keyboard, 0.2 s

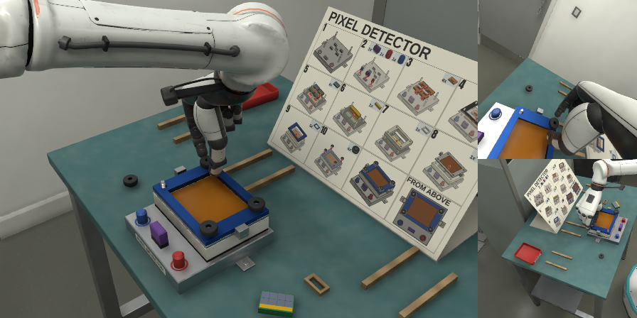R -62 518 716, 0 100 0, -42 0 91, 21, tips 22 37 176, 21 97 178, 9 61 99, -14 59 86, -30 56 80. Base. Camera 611, -1 59 81, 100 2 0

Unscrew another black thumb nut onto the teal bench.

> e3 thumb 0 0 1 index 0 -1 0 middle 0 0 2 ring 0 -1 4 little 0 0 1
